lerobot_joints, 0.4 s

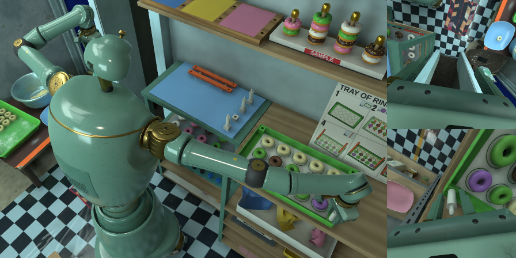R joints 89 85 -75 26 124 -108 22, 281 -813 54, 0 0 -100, 73 69 0, 34. L joints 141 84 -109 117 149 -131 80, 407 420 169, 0 0 -100, 1 100 0, 110. Torso joints 217. Base. Camera -355 -700 1105, 51 38 -77, 56 -83 -3
{"right_j1.pos": 89.3, "right_j2.pos": 85.0, "right_j3.pos": -75.2, "right_j4.pos": 25.5, "right_j5.pos": 123.7, "right_j6.pos": -108.2, "right_j7.pos": 21.6, "right_grip.pos": 31, "left_j1.pos": 140.7, "left_j2.pos": 84.2, "left_j3.pos": -109.3, "left_j4.pos": 116.7, "left_j5.pos": 148.9, "left_j6.pos": -130.8, "left_j7.pos": 80.4, "left_grip.pos": 100, "t1.pos": 217.0, "forward.pos": 0.0, "left.pos": 0.0, "turn_left.pos": 0.0}

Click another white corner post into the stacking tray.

{"right_j1.pos": 101.2, "right_j2.pos": 87.6, "right_j3.pos": -67.8, "right_j4.pos": 32.7, "right_j5.pos": 117.1, "right_j6.pos": -125.0, "right_j7.pos": 34.5, "right_grip.pos": 36, "left_j1.pos": 140.8, "left_j2.pos": 84.3, "left_j3.pos": -109.3, "left_j4.pos": 116.7, "left_j5.pos": 148.9, "left_j6.pos": -130.8, "left_j7.pos": 80.4, "left_grip.pos": 100, "t1.pos": 217.0, "forward.pos": 0.0, "left.pos": 0.0, "turn_left.pos": 0.0}
